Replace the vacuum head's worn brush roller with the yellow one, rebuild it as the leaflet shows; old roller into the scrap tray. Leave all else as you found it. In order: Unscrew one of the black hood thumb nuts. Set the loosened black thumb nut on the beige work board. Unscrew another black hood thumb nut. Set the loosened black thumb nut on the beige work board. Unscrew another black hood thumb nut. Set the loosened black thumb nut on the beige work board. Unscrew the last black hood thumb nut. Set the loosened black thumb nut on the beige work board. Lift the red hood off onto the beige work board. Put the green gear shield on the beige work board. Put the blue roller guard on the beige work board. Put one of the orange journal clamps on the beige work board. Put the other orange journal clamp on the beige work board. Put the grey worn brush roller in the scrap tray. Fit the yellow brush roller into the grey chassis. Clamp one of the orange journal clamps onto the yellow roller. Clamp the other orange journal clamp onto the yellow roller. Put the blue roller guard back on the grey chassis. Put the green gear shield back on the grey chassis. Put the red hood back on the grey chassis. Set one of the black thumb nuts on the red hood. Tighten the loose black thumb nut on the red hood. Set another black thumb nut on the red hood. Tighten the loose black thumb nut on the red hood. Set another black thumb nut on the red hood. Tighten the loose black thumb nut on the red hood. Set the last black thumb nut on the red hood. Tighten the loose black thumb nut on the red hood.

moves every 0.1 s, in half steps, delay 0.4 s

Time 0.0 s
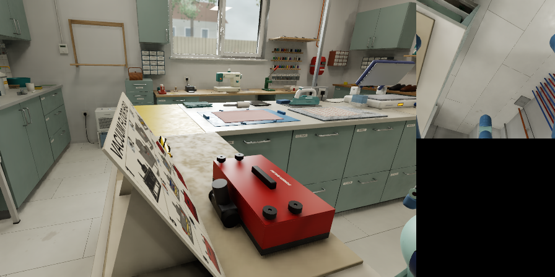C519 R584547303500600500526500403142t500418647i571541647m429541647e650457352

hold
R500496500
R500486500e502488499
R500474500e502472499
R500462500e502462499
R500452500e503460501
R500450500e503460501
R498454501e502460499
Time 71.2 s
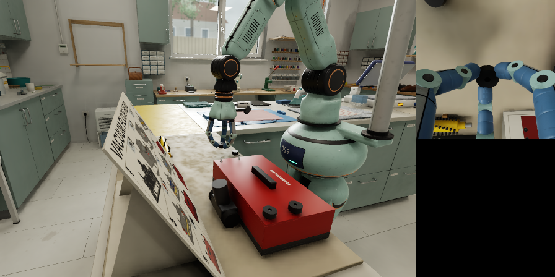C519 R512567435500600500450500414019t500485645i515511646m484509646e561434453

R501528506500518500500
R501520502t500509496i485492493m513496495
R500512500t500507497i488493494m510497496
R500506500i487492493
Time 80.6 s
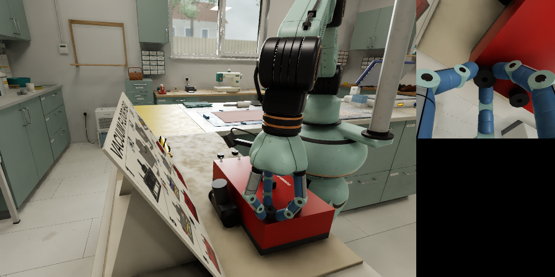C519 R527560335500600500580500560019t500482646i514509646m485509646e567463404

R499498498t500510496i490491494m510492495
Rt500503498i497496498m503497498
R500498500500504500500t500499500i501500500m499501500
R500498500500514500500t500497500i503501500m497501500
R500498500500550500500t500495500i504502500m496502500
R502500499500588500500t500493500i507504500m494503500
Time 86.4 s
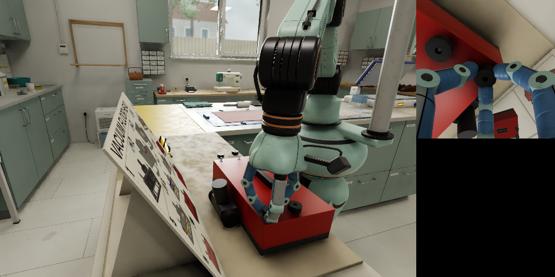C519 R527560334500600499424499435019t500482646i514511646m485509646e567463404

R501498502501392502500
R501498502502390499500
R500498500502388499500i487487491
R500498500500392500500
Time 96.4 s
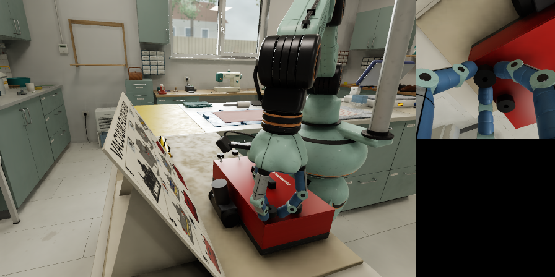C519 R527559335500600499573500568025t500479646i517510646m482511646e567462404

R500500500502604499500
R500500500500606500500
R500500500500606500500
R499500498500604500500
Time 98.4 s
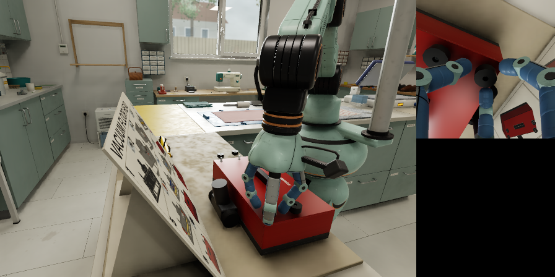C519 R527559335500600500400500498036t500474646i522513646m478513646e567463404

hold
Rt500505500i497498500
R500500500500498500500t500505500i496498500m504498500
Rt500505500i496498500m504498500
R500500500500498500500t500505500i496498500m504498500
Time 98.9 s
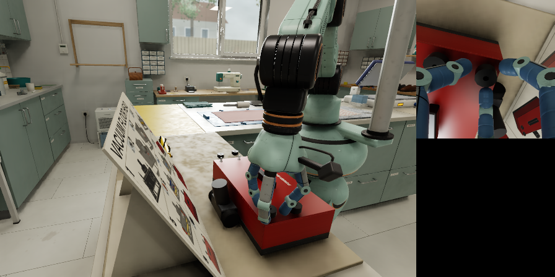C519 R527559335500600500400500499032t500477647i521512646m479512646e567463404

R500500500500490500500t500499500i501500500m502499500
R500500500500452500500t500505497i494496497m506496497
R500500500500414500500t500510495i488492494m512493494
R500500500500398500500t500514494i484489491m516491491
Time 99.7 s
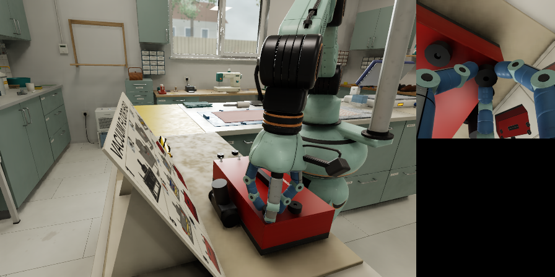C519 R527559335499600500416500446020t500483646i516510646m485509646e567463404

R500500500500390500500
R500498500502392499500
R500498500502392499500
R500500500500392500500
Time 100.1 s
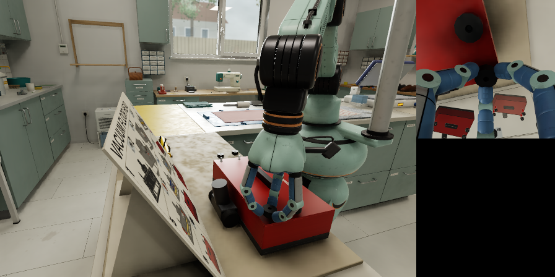C519 R527559335500600500470500405020t500483646i515511646m485509646e567462404

R500500500500392500500i487488492
R500498500500392500500
R501498502500394500500
R501500502500392500500
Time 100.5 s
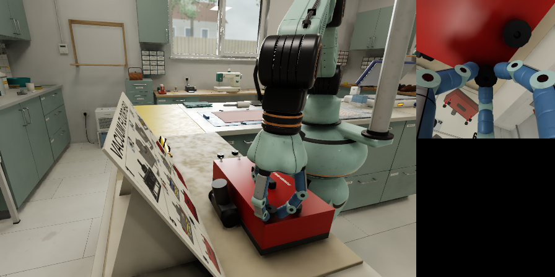C519 R527559334500600500558500418020t500483646i515510646m485509646e567463404

R501502502500390500500
R500500500500392500500
R500500500500402500500
R501496502500436500500
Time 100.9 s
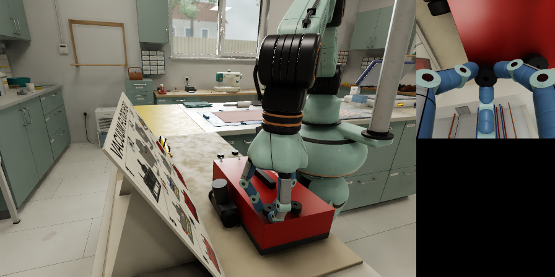C519 R527559334500600500599500485019t500483646i516509646m486509646e567463404

R501490502
R500478500
R500468500
R500462500m513490492
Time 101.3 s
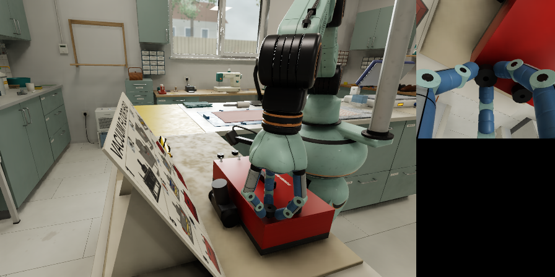C519 R527559334500600500588500547019t500483646i516509646m486509646e567463404

R499462498
R499476498
R500492500
hold
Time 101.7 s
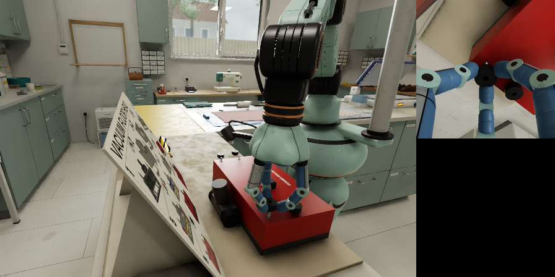C519 R527553335500600500586500551019t500483646i516509646m486509646e568460405

hold
R479492546500540500500
R458486593500580500500
R450486616500594500500
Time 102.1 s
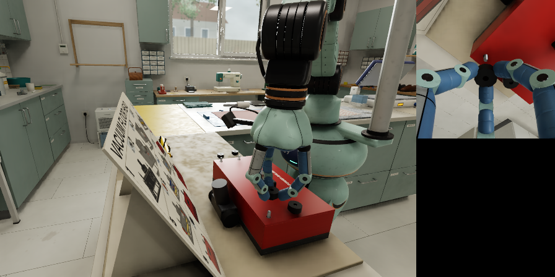C519 R527550334500600500586500551019t500482646i516509646m486509646e568459406

R452494615500594500500
R452500610500596500500m512490493
R452504610502598499500
R453508612502596499500
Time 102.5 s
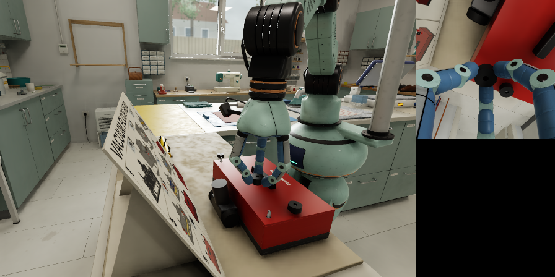C519 R520548350500600499600500506019t500482646i516509646m486509646e566451415

R452514610502594499500
R449522608502596499500
R447528604502596499500
R447530604503594501500
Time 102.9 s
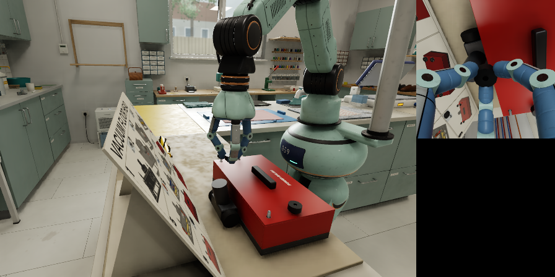C519 R508549377500600499574499432019t500482646i516509646m486509646e563443428

R449532608503594501500
R450534605500596500500
R451540602500596500500
R452548600503594501500
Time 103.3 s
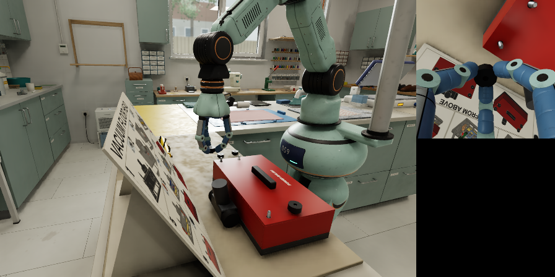C519 R497555400500600500511500401019t500482646i516509646m486509646e558442438

R454556599503596501500m511489493
R459564592500598500500
R469568575500588500500
R482554543501556502500
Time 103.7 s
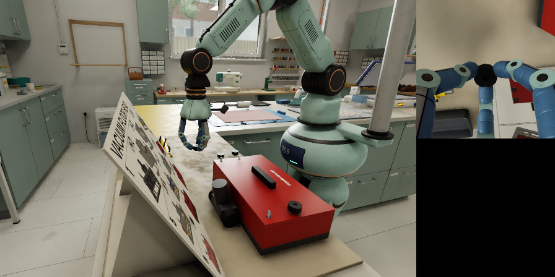C519 R488563420500600500451500413019t500482646i516509646m486509646e550445446

R495534513
R502520499
R501512497
R500506500
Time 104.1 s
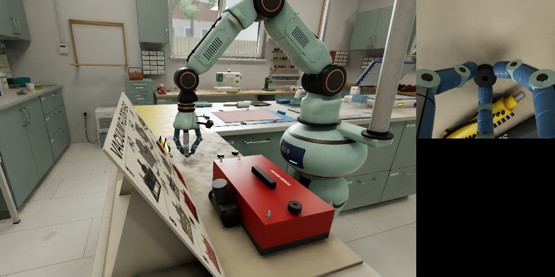C519 R481577436500600499409500458019t500482646i516509646m485508646e541452452

hold
hold
Rt500510495i490491494m509492495
Rt500504498i497497498m503497498
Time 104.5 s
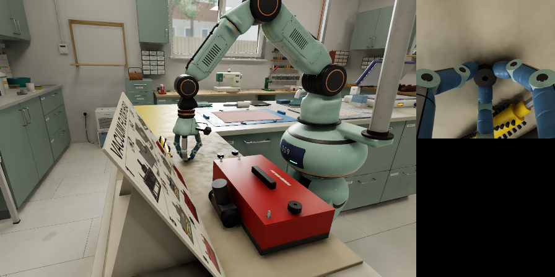C519 R481579435500600500410500457019t500482646i516509646m485508646e540454451

Rt500499500i501501500m499501500
Rt500497500i503502500m497502500
Rt500495500i504502500m496502500
Rt500491500i508504500m491505500
Rt500493500i506503500m493504500
Rt500496500
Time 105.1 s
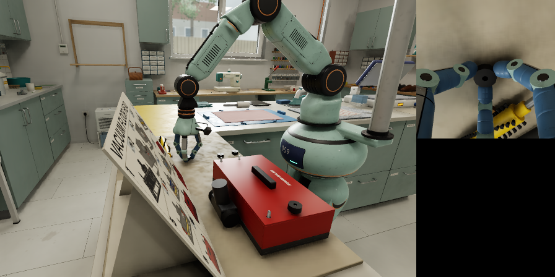C519 R481579435500600500410500457024t500480647i517510646m484509646e540454451

Rm498501501
Ri500501501
R500496500
R498478501
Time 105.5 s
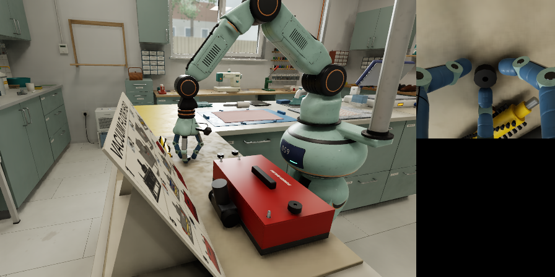C519 R481579435500600500410500457039t500472647i524513646m477513646e540454451

R502458495500504500500
R522438464500528500500
R546428430500552500500
R558430407500562500500
R562436398499566498500
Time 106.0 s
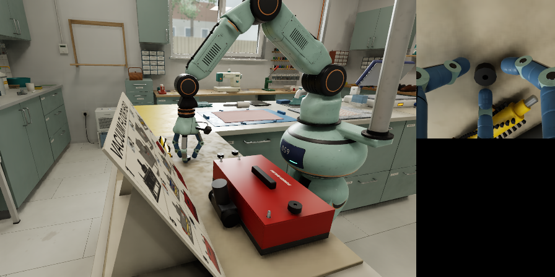C519 R481575435500600500409499458041t500472647i524514647m475514647e542451452

R562444398499564498500
R565448395499564498500
R568456392499566498500
R567464390499566498500
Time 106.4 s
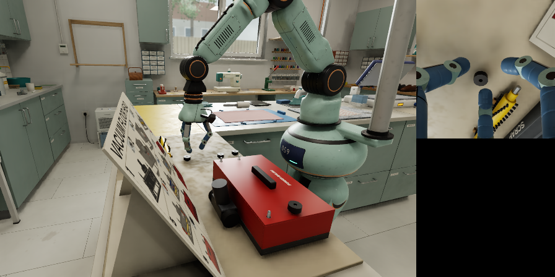C519 R492560417499600500400499500041t500472647i524514647m475514647e554442446

R568468387499566498500
R569474389499564498500
R568482387498566501500
R563490389498564501500
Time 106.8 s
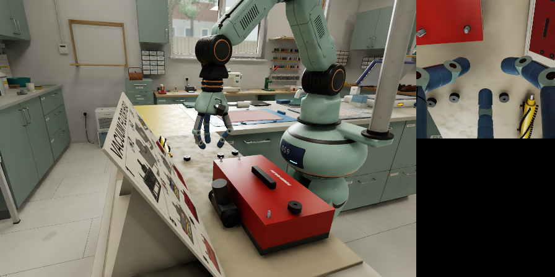C519 R507550394499600500412499547041t500472647i524514647m475514647e563438438

R564496387497566499500
R565506389499566498500
R569516384499566498500
R565524395498564501500
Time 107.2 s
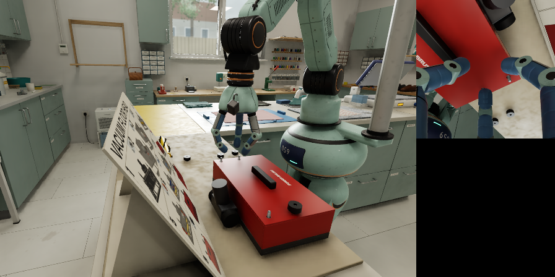C519 R520546373499600500439499579041t500472647i524514647m475514647e570439427

R550524424498564501500
R533518451497562499500
R516510476497538499500
R506504489
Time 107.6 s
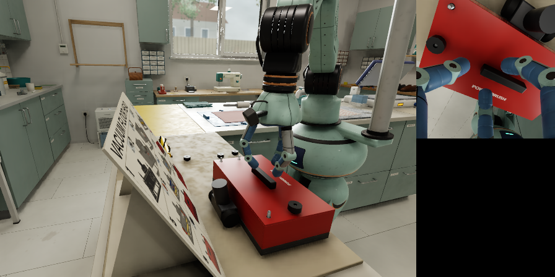C519 R534548348500600501483499598041t500472647i524514647m475514647e574447414

R503502497
R502500499500500500500
hold
hold
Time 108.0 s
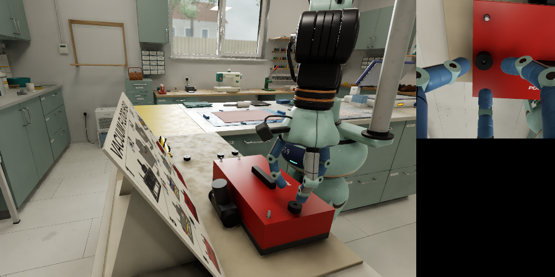C519 R541551339500600500518500598041t500472647i524514647m475514647e575451409

R496514502
R493530503
R495536502
R498532501
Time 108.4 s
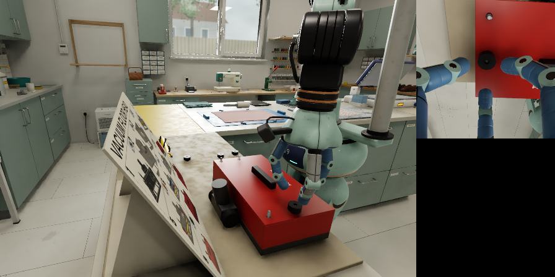C519 R541551338500600500518500598041t500472647i524514647m475514647e575451409

R500526500
R500518500
hold
hold
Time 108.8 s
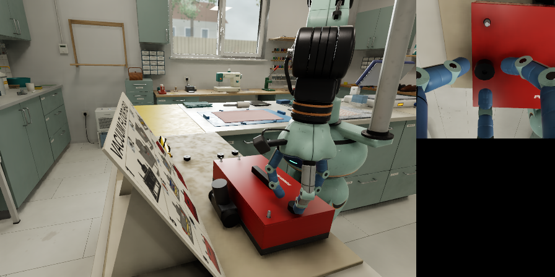C519 R540558339500600500518500598041t500472647i524514647m475514647e574454407

hold
Rt500505500i495497500m505497500
hold
Rt500505500i495497500m505497500
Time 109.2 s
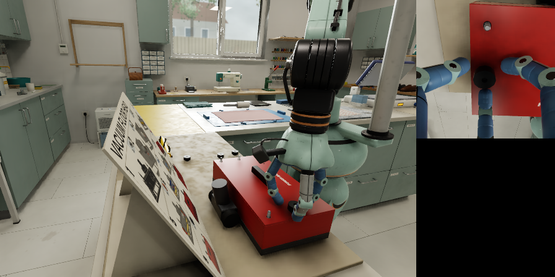C519 R540560339500600500518500598040t500472647i524514647m475514647e573454407

Rt500505500i495497500m505497500
Rt500505500i495497500m505497500
Rt500505500i495497499m505497499
Rt500505500i495497499m501500499
Rt500501500i499499500m503499499
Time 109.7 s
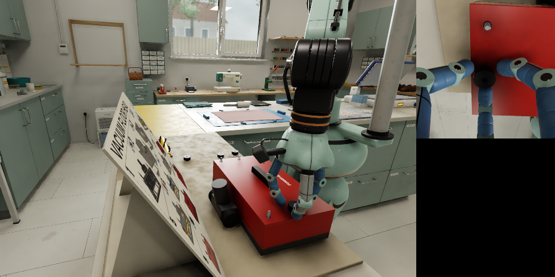C519 R540560339500600500518500598026t500479647i518511647m481510647e573454407

Rt500505497i493496497m509495496
Rt500509495i488493493m514491493
R498500501500476500500m514491493
R498500501500432500500t500509496
R500500500500400500500
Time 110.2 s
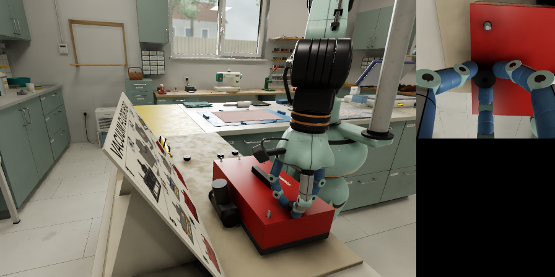C519 R540560339500600500518500598021t500481647i514509647m483510647e573454407

R500500500500390500500t500510496i490492494m515493493
R500500500500388500500t500511495i489491493m516493492
R500500500500390500500t500513494i487490492m518492491
R501500502500390500500i486490492m518491491
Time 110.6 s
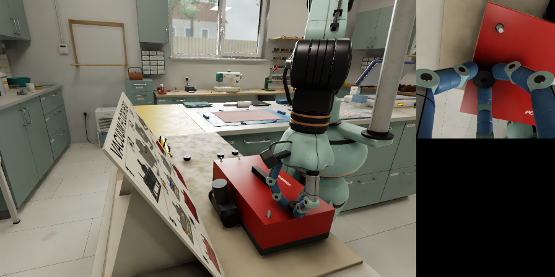C519 R540560339500600500465500594020t500482646i513509646m483508647e573454407

R501500502500390500500m517491491
R499500503500390500500
R499500503500388500500
R499500503500388500500
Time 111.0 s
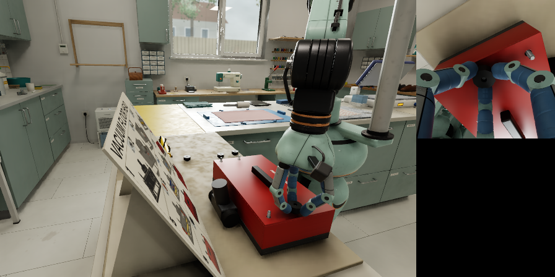C519 R540560339500600500412500547019t500481646i514508646m484509647e573454407

R499500503500392500500
R499500503500388500500i484491491m515490492
R499500503501390502500
R497500503501388502500
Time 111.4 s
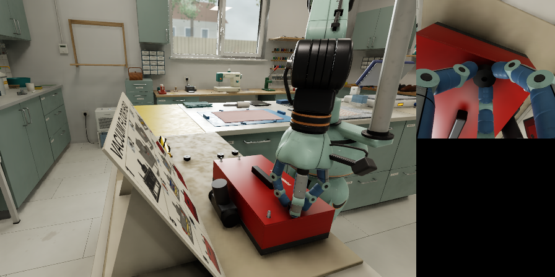C519 R540560338500600499405500467019t500481646i514508646m485509646e573454407

R497500503502390499500
R497500503502388499500
R496500502501392502500
R496500502501390502500
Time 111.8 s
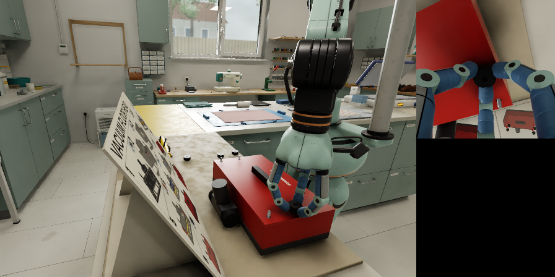C519 R540560338500600499460499408019t500482646i514508646m485509647e574454407

R496500502500388500500t500513494i484489491m514489491
R495500502500388500500
R495500502500390500500
R494500501500390500500
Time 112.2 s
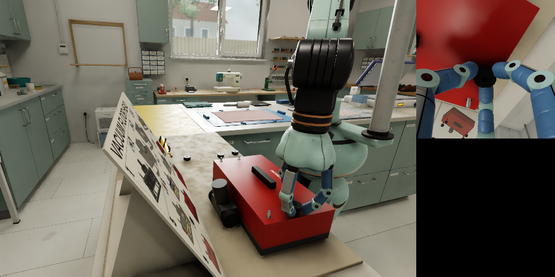C519 R541560339500600500540500408019t500482646i514509646m485510647e574454407

R496500500501388502500
R496500500501390502500
R496500500500392500500i485488490m516488490
R496500500500388500500
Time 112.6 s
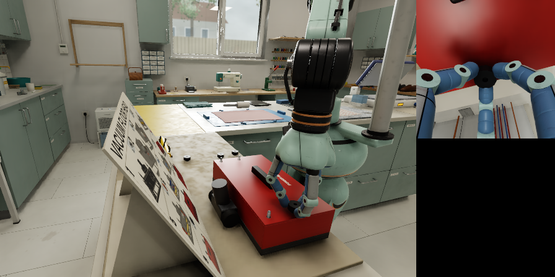C519 R540560339500600500598500479019t500483646i514510647m484510647e573454407

R497500499498388501500
R497500499498414501500i487487491
R497500499500458500500
hold
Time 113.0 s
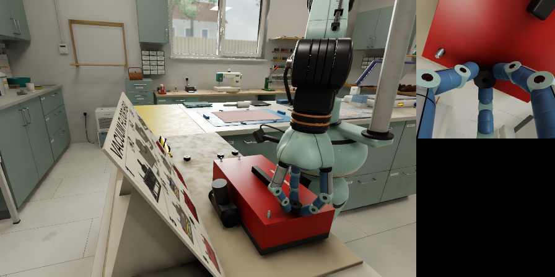C519 R540560339500600500582500557019t500483646i513509646m483509647e573454407

hold
R499498498t500509496i490491494m513492494
R501498497t500503499i496497498m504497498
R501500497500504500500t500499500i501501500m499501500
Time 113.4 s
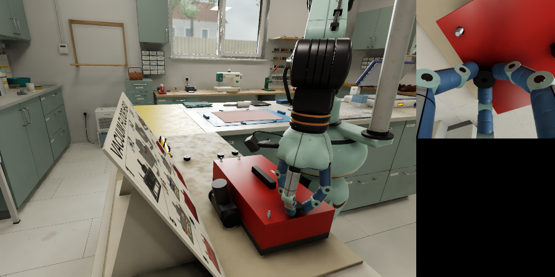C519 R540560339500600500562500578019t500482646i513509646m483509647e573454407

R501500497500514500500t500497500i502501500m497501500
R501500497500550500500t500495500i504502500m496502500
R500500500500586500500t500493500i508503500m494503500
R500500500500604500500t500495500i508503500m496503500
R500500500500610500500t500498500i505502500
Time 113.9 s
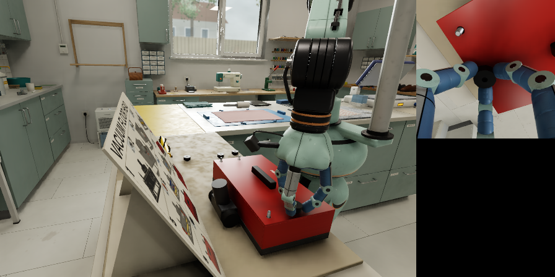C519 R540560339500600500569500572025t500480646i516511647m481510647e573454407

R500500500500610500500i501500500
R500500500500610500500m501500500
R500500500500612500500
R500500500500610500500
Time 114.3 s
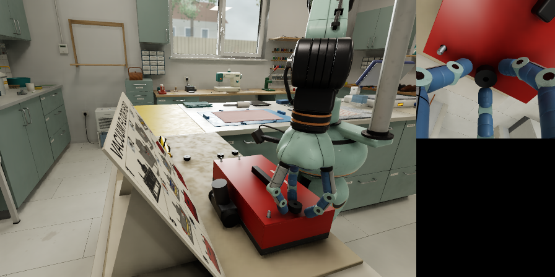C519 R540560339500600500600500504037t500474647i523513647m477513647e574454407

R500500500500608500500
R500500500500608500500
R498500501500612500500
R498500501500610500500
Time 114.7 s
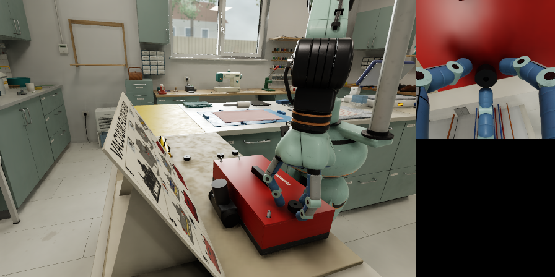C519 R540560339500600500571500430036t500474647i522513647m478513647e574454407

R500500500500608500500
R500500500500610500500
R500500500499610498500
R500500500499610498500
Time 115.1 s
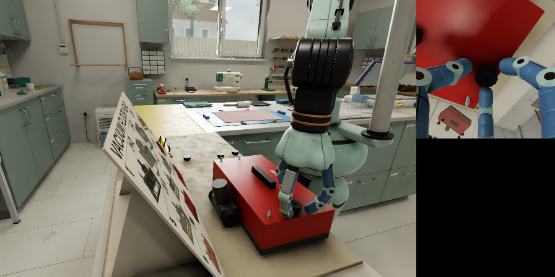C519 R540560339500600500507500400036t500474647i522513647m478513647e574454407

R500500500500610500500
R500502500500608500500
R500502500500610500500
R500500500500610500500
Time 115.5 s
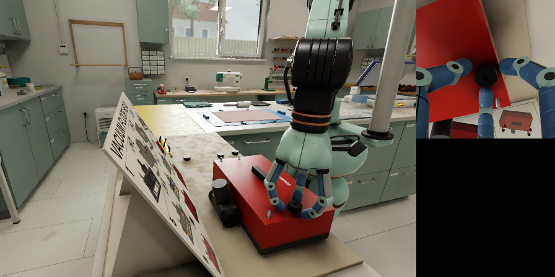C519 R540560339500600500425500434036t500474647i522513647m478513647e573454407

R500500500500610500500
R502500499500612500500
R500500500500608500500
R500500500500608500500
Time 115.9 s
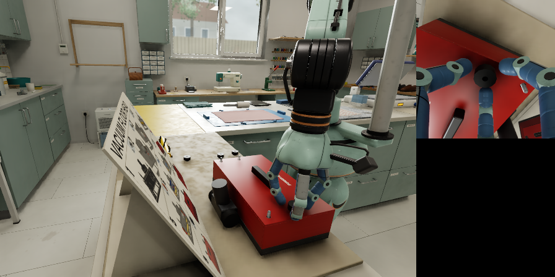C519 R540560339500600500401500510036t500474647i522513647m478513647e573454407

R500500500500610500500
R500500500500608500500
R500500500501610502500
R500500500501604502500
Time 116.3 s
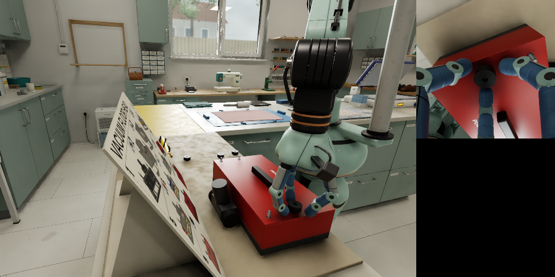C519 R540560339500600500439500580036t500474647i522513647m478513647e573454407

R500500500500564500500
R500500500500522500500
R500500500500504500500
hold
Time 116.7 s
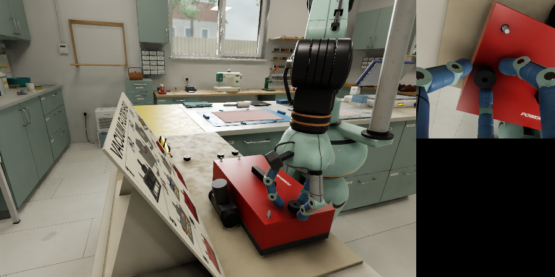C519 R540560339500600500505500600036t500474647i522513647m478513647e574454407

Rt500505500i496498500m505497500
hold
R500498500500498500500t500505500i495497500m505497500
Rt500505500i495497500m505497499
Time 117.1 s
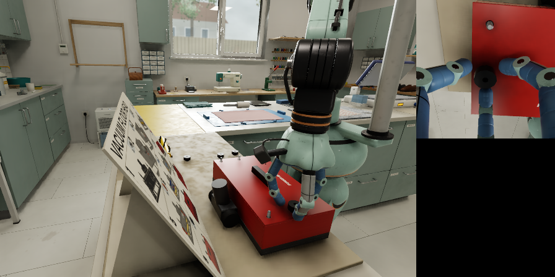C519 R540560339500600500515500599036t500474647i522513647m478513647e573454407

R500500500500498500500t500505500i495497500m505497499
R500500500500496500500t500500499i495497500m501499499
R500500500500488500500t500503498i497498498m504497498
R500500500500452500500t500508497i491495495m510494495
